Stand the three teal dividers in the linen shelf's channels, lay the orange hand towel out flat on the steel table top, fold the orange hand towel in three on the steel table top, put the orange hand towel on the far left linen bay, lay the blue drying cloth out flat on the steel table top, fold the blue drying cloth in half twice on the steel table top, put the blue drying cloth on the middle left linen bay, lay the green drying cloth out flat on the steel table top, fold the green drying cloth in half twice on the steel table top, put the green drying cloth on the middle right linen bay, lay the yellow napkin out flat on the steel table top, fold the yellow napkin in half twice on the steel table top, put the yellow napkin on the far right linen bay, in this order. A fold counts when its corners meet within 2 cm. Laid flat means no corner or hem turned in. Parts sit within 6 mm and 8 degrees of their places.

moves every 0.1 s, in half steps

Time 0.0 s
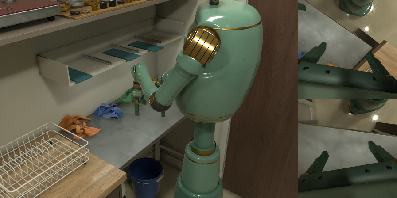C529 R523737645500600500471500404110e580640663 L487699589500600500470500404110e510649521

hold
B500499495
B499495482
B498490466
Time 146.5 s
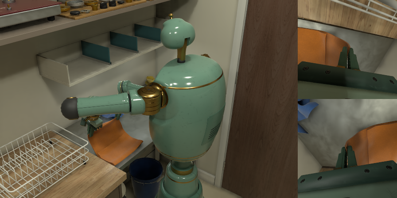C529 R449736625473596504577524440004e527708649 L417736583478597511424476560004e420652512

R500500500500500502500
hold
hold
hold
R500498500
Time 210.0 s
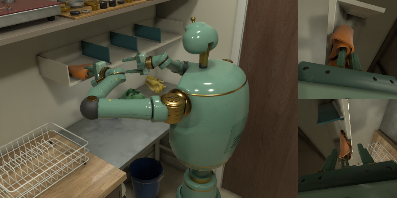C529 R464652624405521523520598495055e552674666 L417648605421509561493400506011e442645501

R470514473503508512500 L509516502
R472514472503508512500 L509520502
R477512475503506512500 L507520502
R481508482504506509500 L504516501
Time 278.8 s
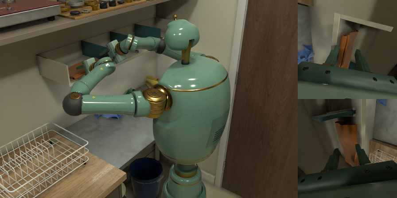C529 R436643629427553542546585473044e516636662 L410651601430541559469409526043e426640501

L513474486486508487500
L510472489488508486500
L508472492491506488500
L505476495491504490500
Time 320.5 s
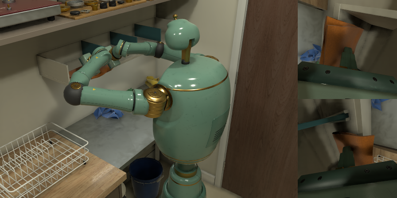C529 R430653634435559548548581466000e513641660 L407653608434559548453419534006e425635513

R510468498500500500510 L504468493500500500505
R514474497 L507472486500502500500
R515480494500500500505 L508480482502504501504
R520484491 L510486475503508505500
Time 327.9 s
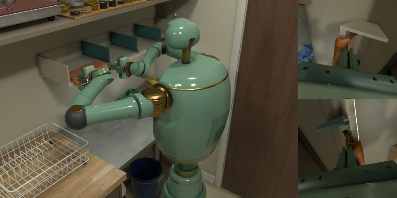C529 R442653631416511554509599494003e518638666 L410654593433531567478405522003e431646486

R500502500
L502500500
hold
hold
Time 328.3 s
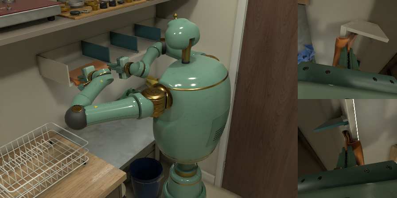C529 R442654631416511554509599494003e518638666 L410654593433531567478405522003e431646486

R500492500 L502492500
R500484500500502498500 L502484500502500501500
R500474502497502495500 L500474500503498503500
R500466502495502495500 L500466498
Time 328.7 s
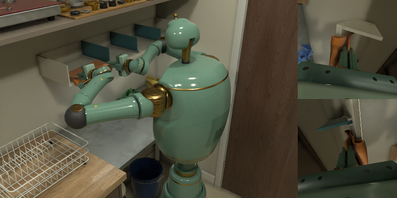C529 R442651631417513554511599493003e519637666 L410651593432529567479404521003e431646486

R500462502494502493500e505470497 L501462498503498503500
R500458502496502493500 L501458498503498503500
R500458500496502491500 L500456498503496503500
R500456502494502491500 L500454500505496503500
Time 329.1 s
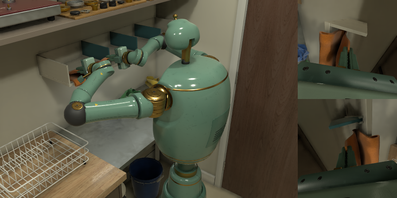C529 R442641632419521555517598489003e520630665 L410642592430527566481404518003e431643487

R500458500494502493500 L504456499505498503500
R502458500497502495500 L505454497503498503500
R505458497500502498500 L503454495
R507454496 L504452493500498502500
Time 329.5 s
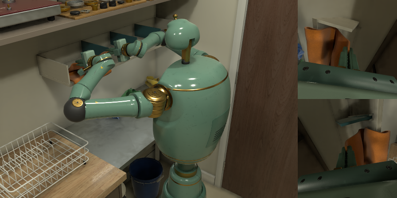C529 R442633631421524556520597486003e521625664 L411633592429524566482403516003e430640489

R511454495500502500500 L508454492500496502500e503472503
R515454492 L512454489
R516458490 L514456488500498500500
R517462487500502500500 L513462486
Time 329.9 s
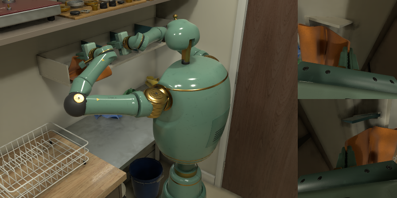C529 R445623630421524557520597486003e522619662 L413623589427524564482403516003e431634489

R517470487498502499500 L517470485500498498500
R519474487497502497500 L520474482497498497500
R525480483497500495500 L524482481495498495500
R528488480494500493500 L528488480495500495500
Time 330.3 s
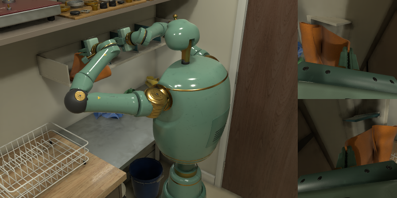C529 R450618626422528556522596484003e524612660 L418618586428528563479404518003e432630489

R522494482494500493500 L525492483497500495500
R517496485 L517494485497500497500
R508498492 L509498494
R504500499500500498500
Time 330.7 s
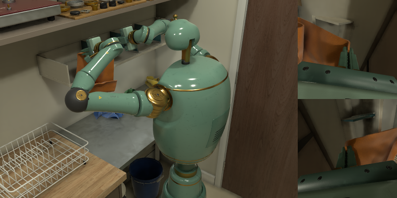C529 R453617624423531556525595482003e526608658 L421617583428530563477405520003e433628488

hold
R500498500
hold
hold
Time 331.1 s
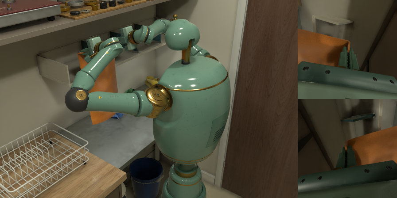C529 R453617624423531556525595482003e526608658 L421617583428530563477405520003e433628488

hold
hold
hold
hold
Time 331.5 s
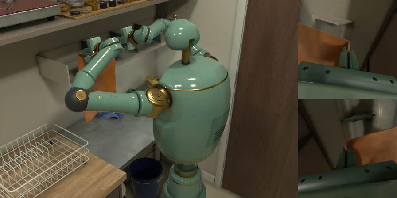C529 R453617624423531556525595482003e526608658 L421617584428530563477405520003e433628488

hold
hold
hold
hold
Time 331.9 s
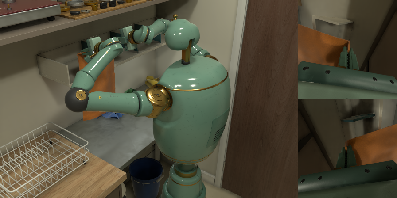C529 R453617624423531556525595482003e526608658 L421617583428530563477405520003e433628488

hold
hold
hold
hold
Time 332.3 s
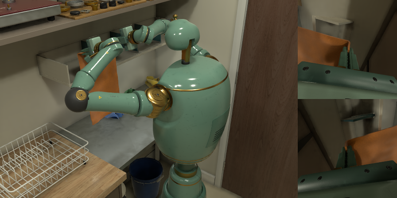C529 R453617624423531556525595482003e526608658 L421617583428530563477405520003e433628488

hold
hold
hold
hold
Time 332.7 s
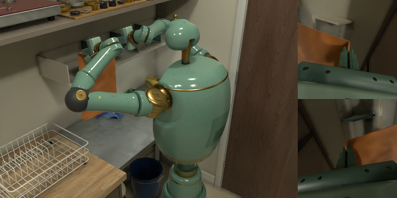C529 R453617624423531556525595482003e526608658 L421617583428530563477405520003e433628488

hold
hold
hold
hold
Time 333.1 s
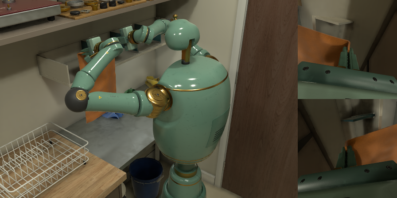C529 R453617624423531556525595482003e526608658 L421617583428530563477405520003e433628488

hold
hold
hold
hold
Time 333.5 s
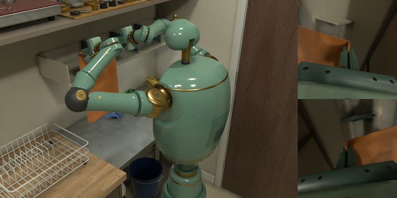C529 R453617624423531556525595482003e526608658 L421617583428530563477405520003e433628488

hold
hold
hold
hold
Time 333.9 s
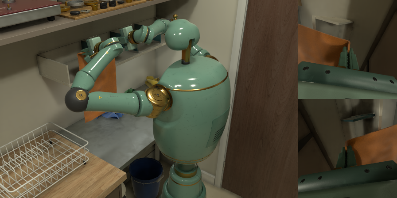C529 R453617624423531556525595482003e526608658 L421617583428530563477405520003e433628488

hold
hold
hold
hold
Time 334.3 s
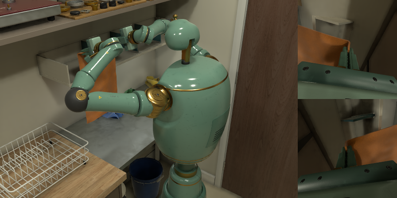C529 R453617624423531556525595482003e526608658 L421617583428530563477405520003e433628488

hold
hold
hold
hold
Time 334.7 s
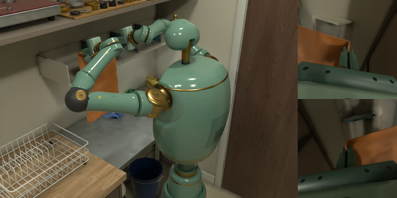C529 R453617624423531556525595482003e526608658 L421617583428530563477405520003e433628488

hold
hold
hold
hold
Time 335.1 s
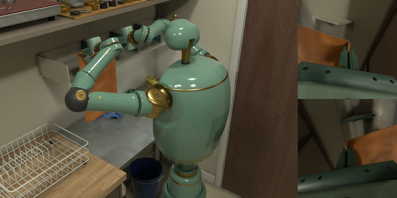C529 R453617624423531556525595482003e526608658 L421617583428530563477405520003e433628488

hold
hold
hold
hold
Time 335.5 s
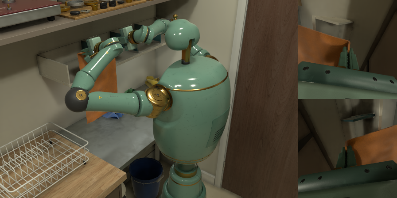C529 R453617624423531556525595482003e526608658 L421617583428530563477405520003e433628488

hold
hold
hold
hold
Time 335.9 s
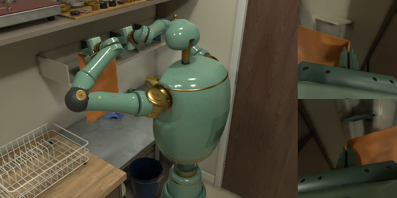C529 R453617624423531556525595482003e526608658 L421617583428530563477405520003e433628488

hold
hold
hold
hold
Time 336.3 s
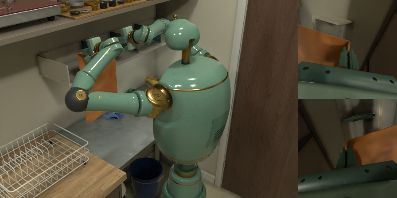C529 R453617624423531556525595482003e526608658 L421617583428530563477405520003e433628488

hold
hold
hold
hold
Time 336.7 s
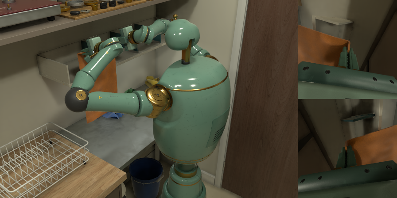C529 R453617624423531556525595482003e526608658 L421617583428530563477405520003e433628488

hold
hold
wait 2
R502502500 L502500500500500498500
R502510501498500499500 L502510500497500497500
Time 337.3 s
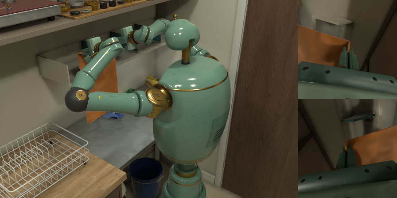C529 R453617624423531556525595482003e526608658 L421617583428531563477405520003e433628488

R503520503497500497500 L502520501497500497500
R501534504494500493500 L501532504495500495500
R500544506493500489500 L500542508492500492500
R500552508493500489500 L499554511491500490500
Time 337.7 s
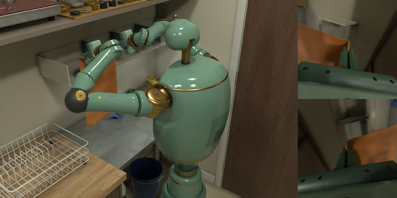C529 R453624625425536555530593479003e526610660 L421624584430536561473407524003e433630488

R501558510491500488500e490530517 L499558511491500490500
R499560513491500488500e490536519 L499558513491500488500
R500560515491500488500e494536518 L500560515489500488500
R500558515493500489500e496536517 L500558516491500490500
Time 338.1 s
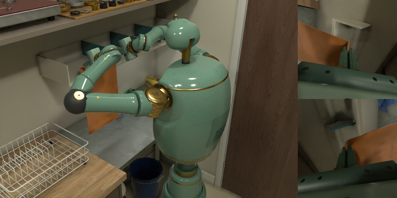C529 R452637627428546552537589473003e524618663 L420637587433546558465411530003e431632491

R498554517494500491500 L498552517494500493500
R499552519 L499552519
R497552521 L497552521498500499500
R496552526 L496552526
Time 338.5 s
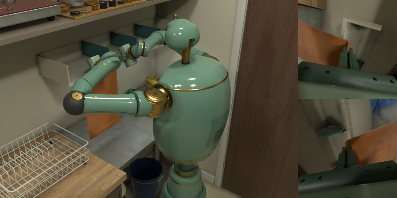C529 R452649632430550551541587471003e524626668 L419649591435550557462413533003e429636494

R492550527 L495552528
R490548527 L493550529
R488546526500500502500 L492550527502500501500
R488540524506500507500 L490542525506500507500
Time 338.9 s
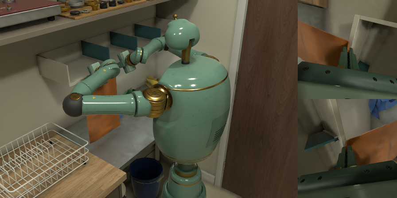C529 R450659637430550551541587471003e524636672 L418659597435550557462413533003e426641500

R488534524509500512500 L486534524509500510500
R491526521507500511500 L488524518509500510500
R493518514506500509500 L493516512508500508500
R498508507
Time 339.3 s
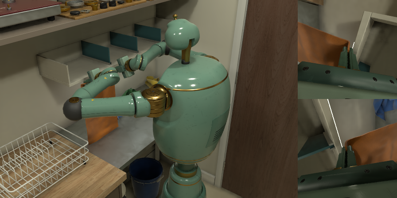C529 R447666642427542553534591475003e525643674 L415666602431542559468409528003e425647502

L500502500
hold
L500498500
hold
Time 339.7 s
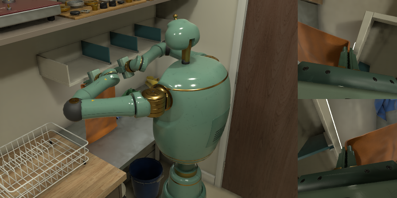C529 R447666642426541554533591476003e526643674 L415666602431541560469409527003e425648502

hold
hold
hold
hold
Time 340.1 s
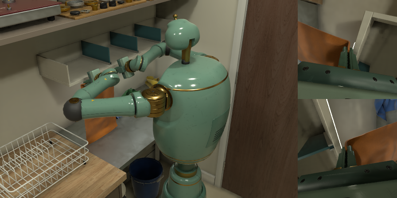C529 R447666642426541554533591476003e526643674 L415666602431541560469409527003e425647502

hold
hold
hold
hold
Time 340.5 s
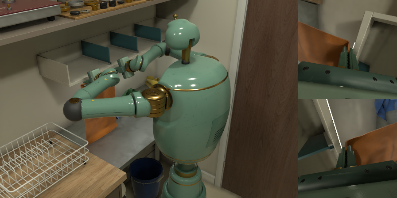C529 R447666642426541554533591476003e526643674 L415666602431541560469409527003e425647502

R501510498498500499500 L503512497498500499500
R505522497497500495500 L505524495495500495500
R511534493494500491500 L508534492492500492500
R516542490488500486500 L514540488488500486500e500498498
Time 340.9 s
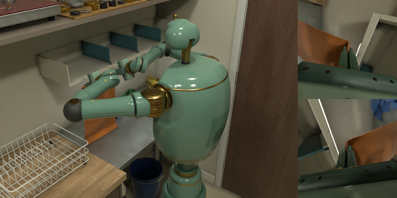C529 R447671642428545552536589474003e525645674 L416671601433545558466411530003e425649502

R523542484484500479500 L523542484483500482500e500490500
R528540478481500474500e500506500 L529540478479500476500
R533538475478500472500 L535538475477500473500
R535542475478500471500 L536538472477500473500
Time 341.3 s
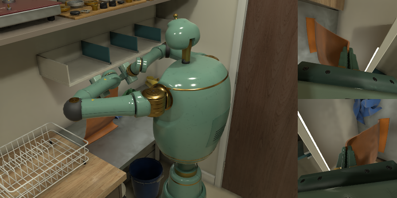C529 R453680637437563545551577463003e525647674 L421680597442563551452423541003e425647502

R533538475480500470500 L535536475477500473500
R533540475480500472500 L533536477475500473500
R532540473478500472500 L533538475475500473500
R532538473478500472500 L532538473477500473500
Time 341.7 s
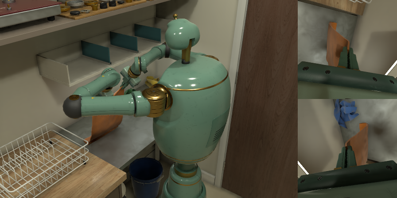C529 R460689632453581534566558452003e525647674 L429688592456581538439442554003e425645504

R533538475478500471500 L530538474477500475500
R533540475478500471500 L532538473477500475500
R534540473478500472500 L534540473477500475500
R536540472481500474500e498524499 L534542473477500475500
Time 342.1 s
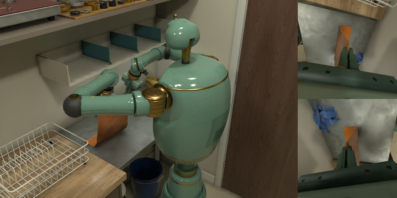C529 R468698626471594520576535445003e525649674 L436697586473593523430464561003e425645505

R536540472484500477500e498528499 L534542473479500476500
R536544470484500479500e500530498 L536542472482500480500
R538544470485500481500e501528498 L536542472485500483500
R540544469487500481500e501530498 L538544470485500483500
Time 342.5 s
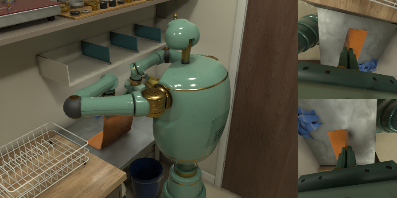C529 R475707620487599509580516442003e525656674 L443707580488599511426484565003e425647507

R538544472487500481500 L540544469483500482500
R536542470487500481500 L538544472483500482500
R536542472487500483500 L538544472486500485500
R538542472488500485500 L538544470488500486500
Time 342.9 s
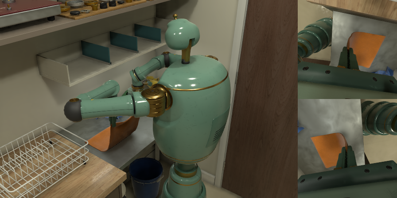C529 R483717614501600500581499441003e525662673 L452717574500600499425501566003e424652508

R538542470488500485500 L535544468488500485500
R538544470488500485500 L534542471488500485500
R534540473488500486500 L532538473488500486500
R529534478491500488500 L529534476489500490500
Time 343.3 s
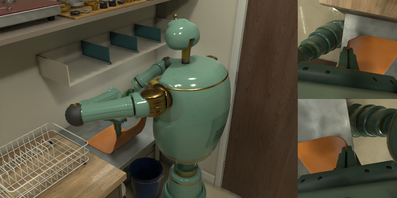C529 R491726608512599491580486442003e527670672 L459726568511599491425514565003e425657508

R522526482494500491500 L522526482492500492500
R517518485494500493500e505524495 L515520488494500493500
R511508493e505516497 L509510494
R504502499 L503502497
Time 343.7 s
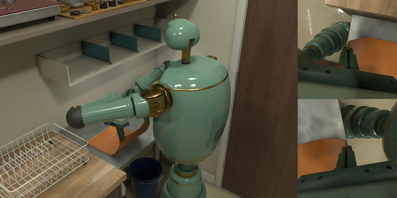C529 R495730605517598488579479443003e528675671 L463730565516598486426521564003e425660508

hold
hold
hold
hold
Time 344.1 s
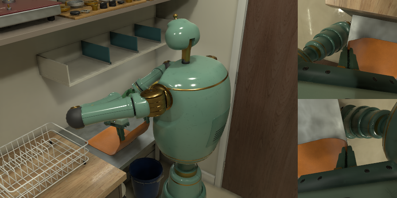C529 R495730605516598488579479443003e528675671 L463730565515598487426520564003e425660508

hold
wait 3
R495492503502500501500 L495492505500500502500
R486484510503500505500 L486482512503500503500
R480474518506500507500 L478474518506500507500
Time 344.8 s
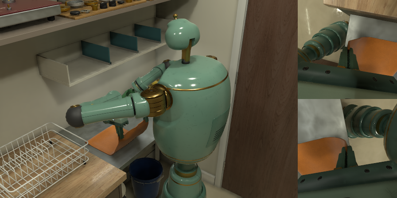C529 R493729606515598489580482442003e527673671 L461729566514598488426519565003e425659508

R473464523509500510500 L472466522509500510500
R467458525509500512500 L468458527511500512500
R462454528510500514500 L466454529512500514500
R460454531512500515500 L464454528512500515500
